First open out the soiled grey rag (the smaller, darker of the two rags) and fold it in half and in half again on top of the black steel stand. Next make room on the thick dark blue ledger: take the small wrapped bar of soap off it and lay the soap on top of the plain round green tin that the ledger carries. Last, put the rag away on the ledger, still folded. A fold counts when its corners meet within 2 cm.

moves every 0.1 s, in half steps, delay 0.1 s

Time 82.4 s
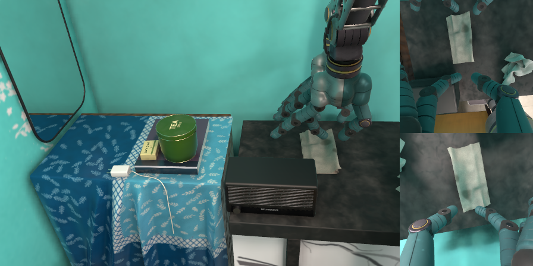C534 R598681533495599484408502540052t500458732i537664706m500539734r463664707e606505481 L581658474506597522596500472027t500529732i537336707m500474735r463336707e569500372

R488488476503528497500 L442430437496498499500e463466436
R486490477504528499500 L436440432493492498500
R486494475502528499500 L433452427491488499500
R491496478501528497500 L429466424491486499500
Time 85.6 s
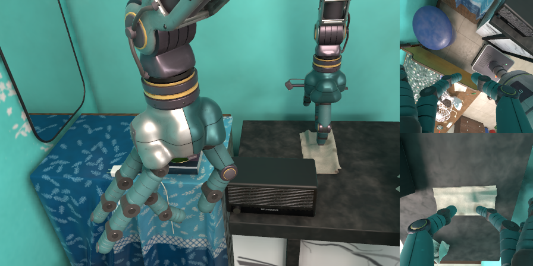C534 R585684514500600499518501598055t500457732i537664706m500540734r463664706e582498464 L482623374500600500594500534026t500529732i537336707m500475735r463336707e547478303

R500530494500496500500
R499548492500496500500
R499556490501496502500
R498552492
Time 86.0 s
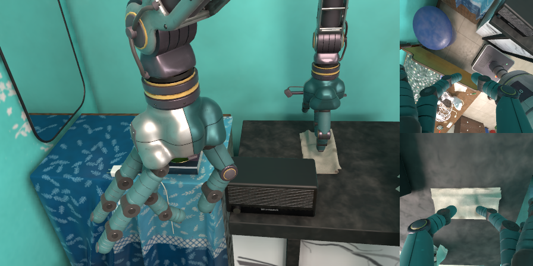C534 R584694513500600499515501599055t500457732i537664706m500540734r463664706e580504469 L482623375500600500594500534026t500529732i537336707m500475735r463336707e547478303

R500540494503498501500
R501522496
R500508494
Rm500501501
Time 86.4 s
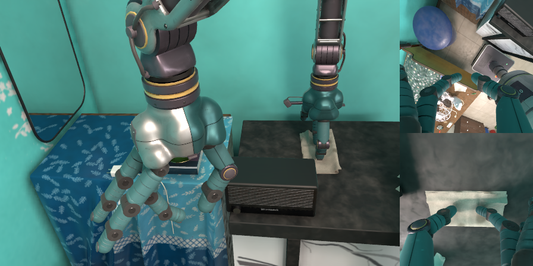C534 R584699512500600500514500599055t500457732i537664706m500540734r463664706e580508473 L482623374500600500594500534026t500529732i537336707m500475735r463336707e547478303

hold
hold
Rt500499500
R503504495t500502500m500499501
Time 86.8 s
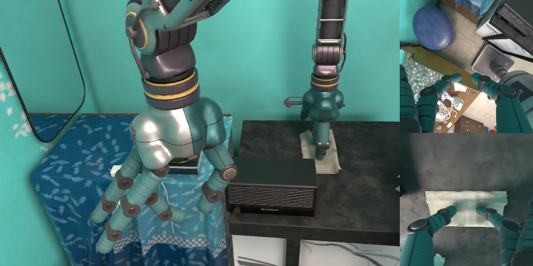C534 R584699512500600500514500599054t500457732i537664706m500540734r463664706e581508473 L482623374500600500594500534026t500529732i537336707m500475735r463336707e547478303

Rt500504500m500497501
R503502495
Rt500504501m500496501
Rt500504500m500496500
